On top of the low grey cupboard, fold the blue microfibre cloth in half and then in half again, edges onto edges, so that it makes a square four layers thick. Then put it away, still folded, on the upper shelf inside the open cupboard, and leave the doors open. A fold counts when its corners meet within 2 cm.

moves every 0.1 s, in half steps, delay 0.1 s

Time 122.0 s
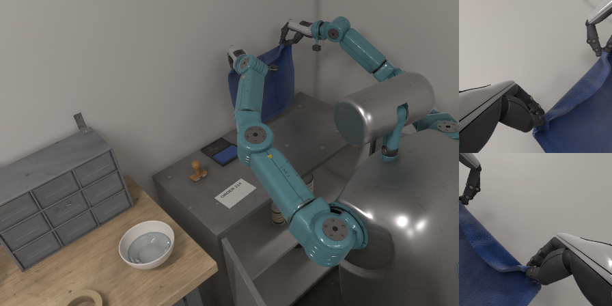C538 R532652612447574542442432545000t515539624i522552626m503550625e620673546 L485652574478575562529566431000t514462624i522448626m505449625e497654458

R514532486498494499500 L516532484497494501500
R521544480497492498500 L519542479496492499500
R522548474495492497500 L522546474496494499500
R526552469493494493500 L524550468493498500500e469506482
R529554464492494490500 L529552464489504498500
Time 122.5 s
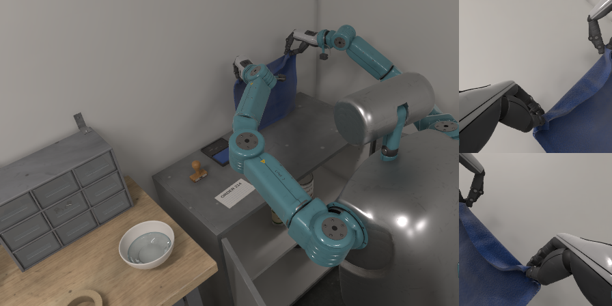C538 R536662607447576537438435544000t515539624i522552626m503550625e627679547 L490662569475577559532564430000t514462624i522448626m505449625e491656455

R532554459492496487500 L532554459489510495500
R535554456491498484500 L535556456489514495500
R535556456492498483500e549506492 L534556453489516495500
R536556457492496483500e547502491 L535556456489516495500
R536556457491498482500 L536558457486514495500
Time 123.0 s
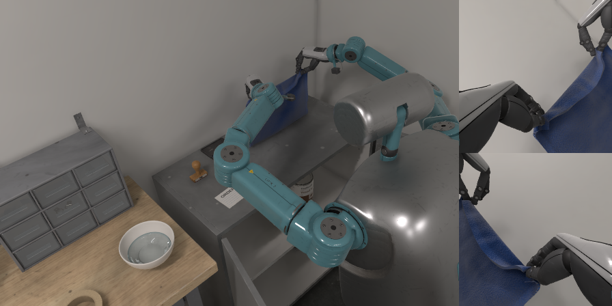C538 R546677595457585531429447546000t515539624i522552626m503550625e640684545 L499677557484583554526556421000t514462624i522448626m505449625e481660448

R535556456489498481500 L536556457484510494500
R535558456487500477500 L537558455483506496500e487504487
R535560456485500476500 L537560455481504497500e491504492
R535560456485500476500 L536558457481502497500e495508497
R532560456485502476500 L536560457479502495500e499512502
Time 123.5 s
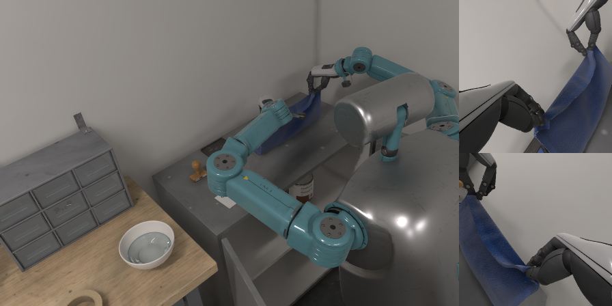C538 R556693583474594520420467550000t515539624i522552626m503550625e651685542 L509693545491590542522543412000t514462624i522448626m505449625e476663444

R532558456486502474500 L536560457479502495500e501510503
R535560456485502473500 L537562455479500495500
R533560457483500474500 L535558459479502498500
R530556460485500476500 L533554462481504497500
R525546466487500477500 L527548467482506495500
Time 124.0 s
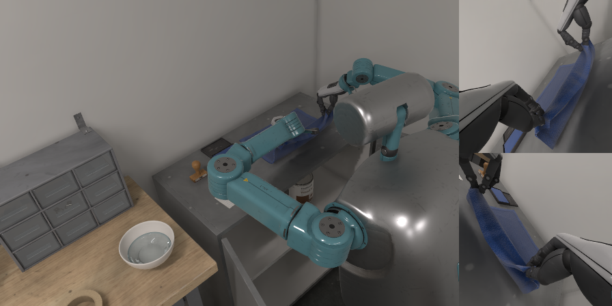C538 R566710570497600507416493554000t515539624i522551626m503550625e655686540 L519709533494597524522525406000t514462624i522448626m505449625e476667444

R520540475487500479500 L522542474482508495500
R516536480488498482500 L519534479482510495500
R515534481490498483500 L518532481482512495500e500504500
R510534485493498486500 L513534485486510495500e500506500
R507534490493498488500 L507534490491508496500
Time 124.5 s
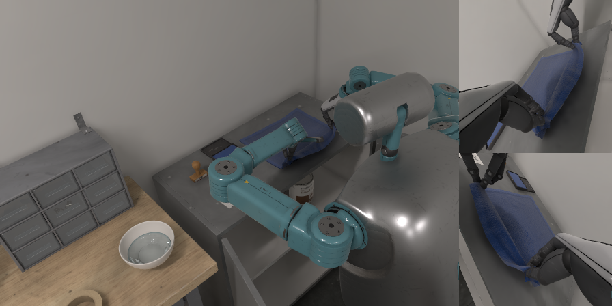C538 R571720563514599497416514553000t515539624i522551626m503550625e654687540 L525720525500600509515509401000t515462625i522448626m505450625e476670445

R502532497 L501532498
R499526502 L498524503
R498514503 L499514502
hold
hold
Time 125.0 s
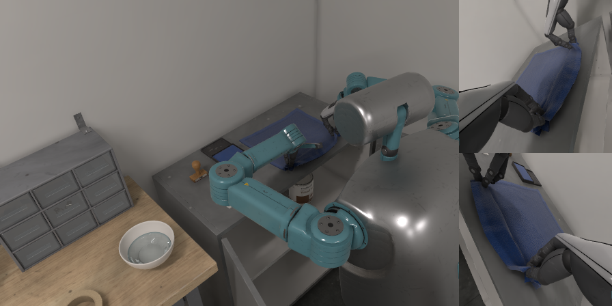C538 R572726563518598495416518552000t515539624i522551626m503550625e653689540 L526726525502600506512505401000t515462625i522448626m505450625e476674445

hold
Rt505536480i496474486m502490493 Lt505463480i497525486m500510494
Rt502516493i498493496m501503498 Lt503484492i499504497m500496498
R502500501t500490499i499516501m501515500 L499498502t501510500i499486500m500485500
Rt500480500i499521500m500521500 Lt501520501i500479500m501481501
Rt501476501i500523499m502522500 L500500500t501524501i499478499m500479502
Rt500483501i500517498m501513501 Lt500516500i500485499m500487501
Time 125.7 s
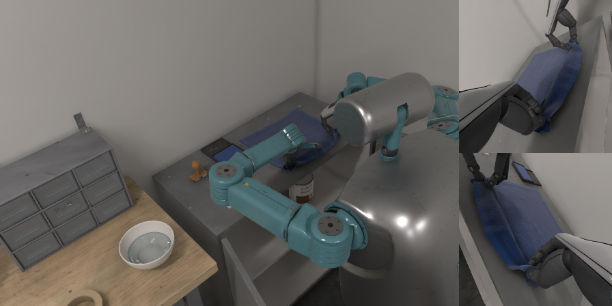C538 R572726563518598495416518552014t515533623i521562626m503562625e653689540 L525726525502600506512505401014t515467624i521438626m504438624e476674445

Rt500494500i500506499m501505500 Lt500505499i500495499m500494500
Rt500501500i500499500
Rt500502500m500499500 Lt500499500i500502500
hold
hold
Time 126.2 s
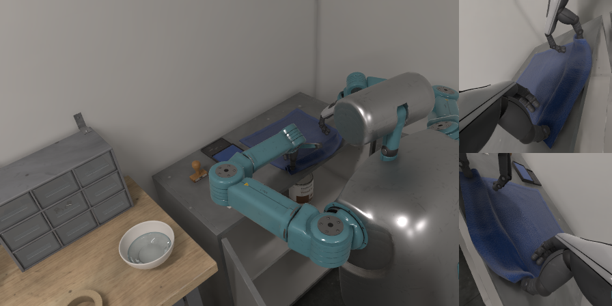C538 R572726563518598495416518552041t515519624i521575625m504575625e653689540 L525726525502600506512505401041t515481624i521425625m504425625e476674445

R500498500 L500498500
L500496500
R500496500 L500496500
R500494500 L500494500
R500490500 L500490500
R499480502 L498480503
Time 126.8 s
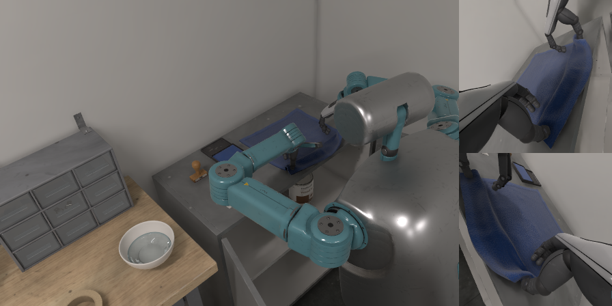C538 R572725563518598495416518552040t515519624i521574625m504574625e653689540 L525725525502600506512505401041t515481624i521426625m504425625e476673445

R494466506500502500500 L496466507499498502500
R489464512501508503500 L491464513497490501500
R484474520501514506500 L486476524497482501500
R480488525504518508500 L482488534497476501500
R479496524504520508500 L481496535497472501500e526488525
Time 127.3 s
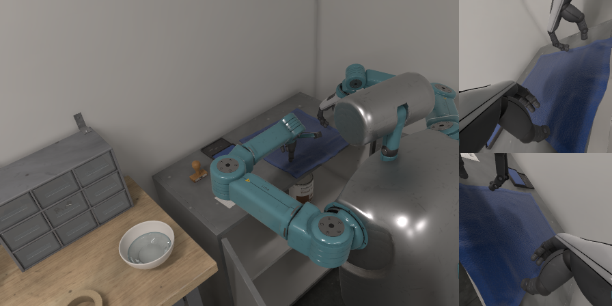C538 R570718565516599494419516557040t515519624i521574625m504574625e650688542 L523718528501600504519504402040t515481624i521426625m504425625e478669447

R479500524503520509500e488498504 L480498533497472501500
R479500524505520511500 L480500533497472501500
R479500524506520509500 L480500533497472501500
R479502524504520508500 L480502533497472501500
R478504526506520509500 L481504535499474502500
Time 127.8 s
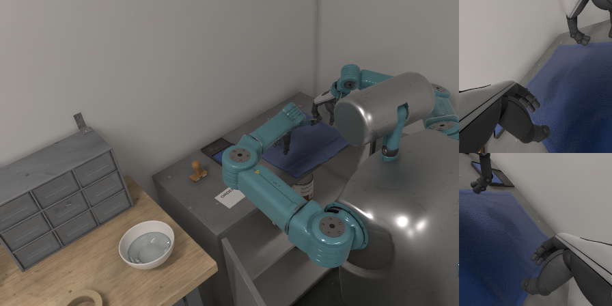C538 R564718572507600496430507571040t515519624i521574625m504574625e646688543 L518718537500600501544501410040t515481624i521426625m504425625e486668454

R478508526507518507500 L480508537500476500500
R477518523504512505500 L479516534500482500500
R479526520503506502500 L483526529500490500500
R488524514502502501500 L490524518
R496512507 L496512507
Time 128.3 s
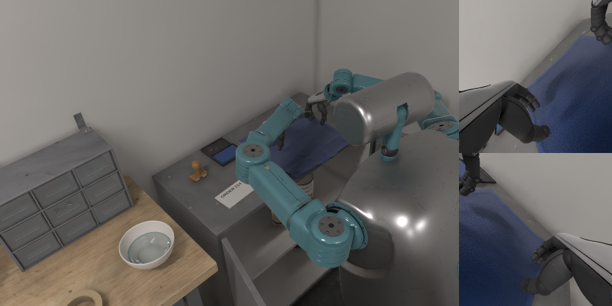C538 R557721579501600500440501580040t515519624i521574625m504574625e641691544 L513721546500600500560500420040t515481624i521426625m504425625e494671460

L499502502
hold
hold
R501508503 L503508502
R501520510501496503500 L507524504499498502500
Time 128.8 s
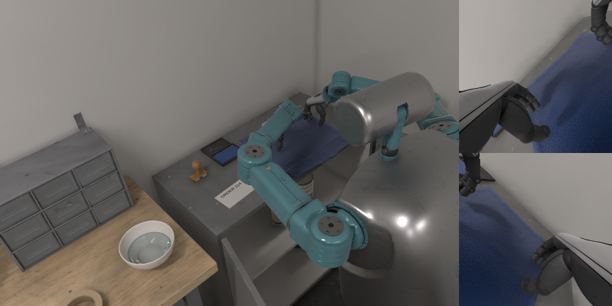C538 R557723580501600500440500580040t515519624i521574625m504574625e640692544 L512723547500600500560500420040t515481624i521426625m504425625e495672460

R501528513 L508532506499496502500
R502522508 L505526503
R500512500 L500518500
R500506500 L498512499
R500508500 Lt500497500i500501500
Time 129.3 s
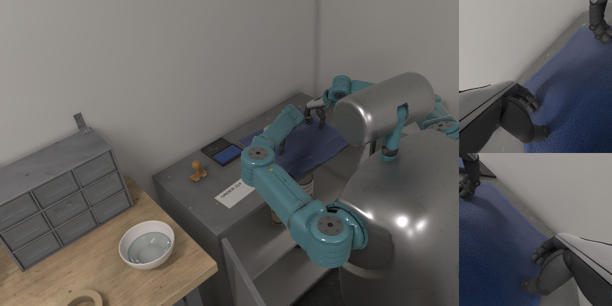C538 R557728581500600500439500579040t515519624i521574625m504574625e641694543 L514728548499600500561501421040t515481624i521426625m504426625e497675462

R500508500 L500510500498500499500t500493500i500504500m500502500
R500508500 Lt501488498i500506499m500503499
Li500507499m500504499
Lt501494499i500504500m500503500
Ri500501500 Lt500500501i500501501
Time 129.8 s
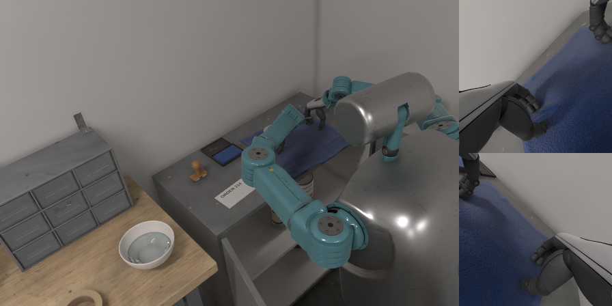C538 R557728581499600501439499579040t515519624i521574625m504574625e642694543 L514728548500600500561500421028t516472623i521430624m504428624e497675462

Lt499503501
Rt500503500i500497500m500497500 Lt500498500i500503500m500503500
Rt500504500i500496500m500495500 Lt501484496i500512497m500508499
Ri500496500 L501508498t503470488i499521493m500512497
Rt500504500i500495500m500495500 Lt504466484i499524491m500513496
Rt500504500i500496500m500496500 Li499518493m500511497
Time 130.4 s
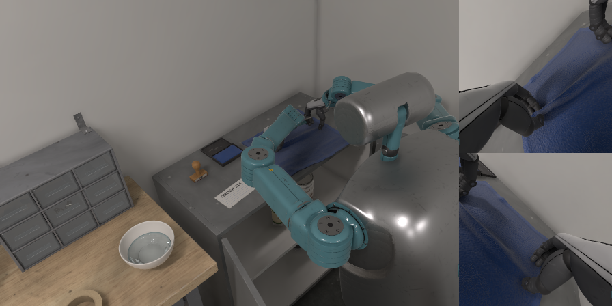C538 R557728582499600500439499579034t515521624i521571625m504570625e642694543 L514729548500600500561500421004t517459620i521441623m504439622e497675462

Rt500504500i500496500m500496500 L498506499t503475487i499519492
Rt500505500i500495500m500496500 Lt503474487i499520492m500507498
Rt500505500m500496500 Lt504473486i500522491m500508497
Rt500505500i500495500m500496500 L498508499t505472485m501509497
Rt500505500i500495500m500496500 Li503524490
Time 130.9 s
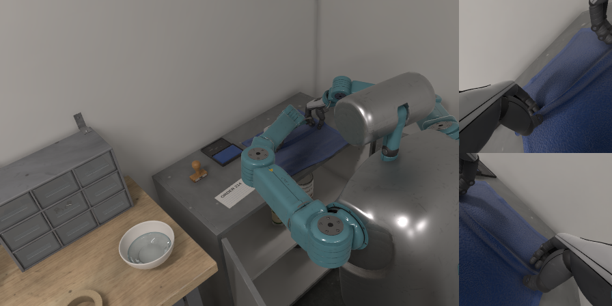C538 R557728581499600500439499579024t515526624i521565625m504565625e641694543 L514729548500600500561500421001t515458620i517441623m504443622e497675462

Rt500505500i500495500m500496500 Lt502470484m501509497
Rt500505500i500495500m500496500
Rt500505500i500495500m500496500 Lt504470483i498524488
Rt500505500i500495500m500496501 Lt505469482i499526488m501509496
Rt500506500i500495500m500496501 L497508501m501510496
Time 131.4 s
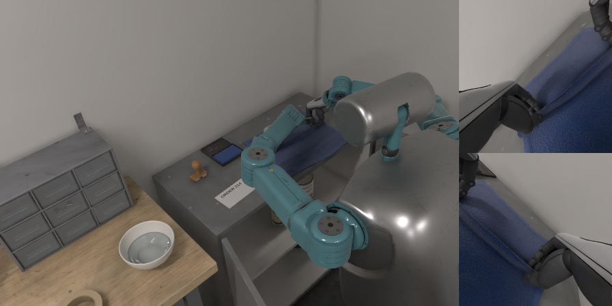C538 R557728581499600500439499579011t515532625i521557626m504558625e641694543 L514729548500600500561501421000t516457621i521442624m504445623e497675462

R499510502t500506500i500494500m500495500
Rt500506500i500494500m500494500 Lt504468482
R500510500i500493499m500494500 Lt504467481i497526487m500510495
Rt500502499i500493498m500494500
R502510501i500496499m500493499 Lm500511495
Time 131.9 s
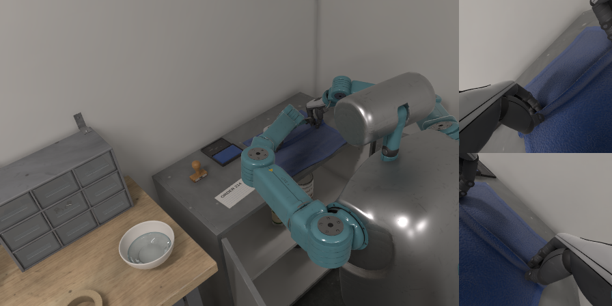C538 R557728581499600501439499579003t515535626i521553626m504553626e641694543 L513728548500600500561500421000t517458622i522443625m505446623e497675462

Rt502522492i498485494m500494496 L500508500
R503508499t504538483i497477488m501490493 Lt504466481
Rt506547475i496470483m501487491 Li497526487
hold
R499508502
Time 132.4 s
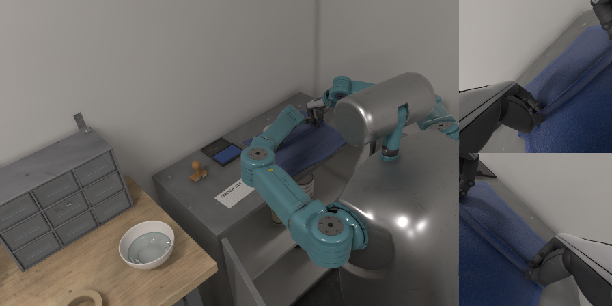C538 R557728581499600500439499579000t515537625i521551626m505550625e642694543 L513728548500600500561500421000t517458622i522443625m504446624e497675462

L500508500i497527486
Lm501512494
R499502502 L499504502
R496484507 L497486505500500500500
R489462512502498501500 L492462509503500502500t504465480
R484438516503498502500 L487436513508500503500
R482424519505498503500 L482422517509498504500
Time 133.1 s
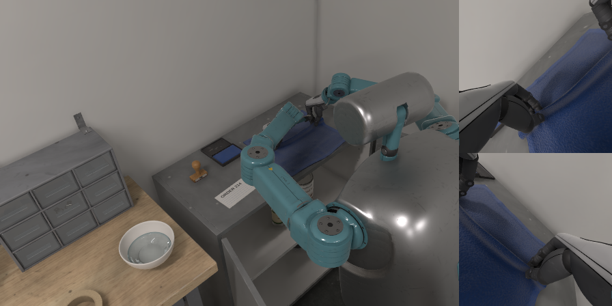C538 R556724583499600501438499579000t516537625i522551626m506551625e640693544 L513725549499600501561501421000t517458622i522443625m504446624e497674462

R475422526505500503500 L477422523508498506500i497528486
R472426531507498504500 L475424529510498507500
R465428537507498507500 L468428534514498507500
R462432542507498507500 L464432536518498510500e513470502
R458436544508498506500 L463438538518498510500
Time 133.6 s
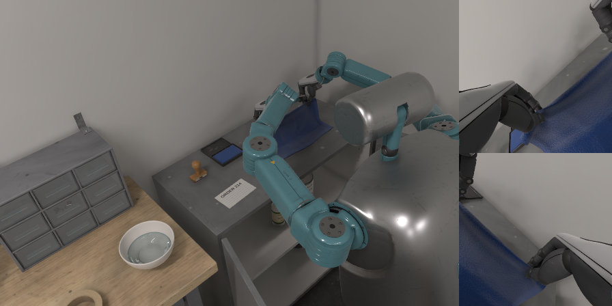C538 R549704590495600506437493578000t516537625i522551626m506551625e630685546 L506704556494599511562512423000t516458623i521443626m504446624e499665462

R460442541510496507500 L465444537516498508500
R469456532507498507500 L473456530514498507500m501513494
R480472523505500503500 L481470521510500507500i498529485
R489486512503500502500 L489486512505500503500
Lt504465479
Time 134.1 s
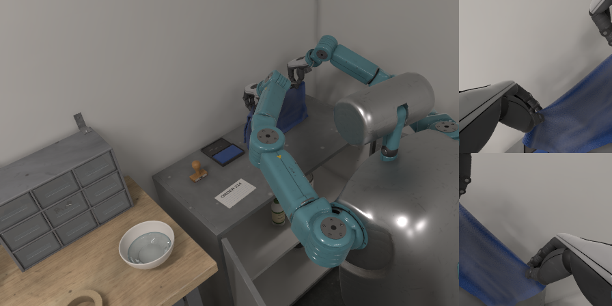C538 R540691600490599511437485576000t516537625i522551626m506551626e618678546 L497691565487596523562527426000t517458623i521443626m505446624e504661464

R502500501 L500500500
hold
hold
hold
hold
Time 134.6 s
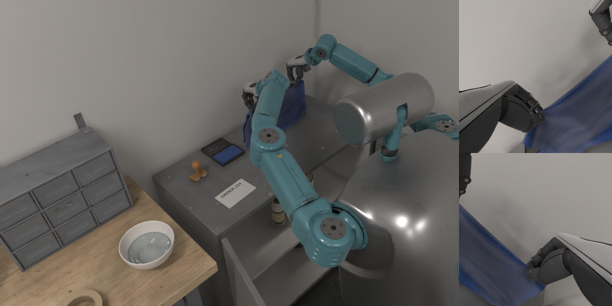C538 R539690601489599512437484576000t516537625i522551626m506551626e617678546 L497690565486596524562527426000t517458623i522443626m506446624e505661464

hold
hold
hold
hold
hold
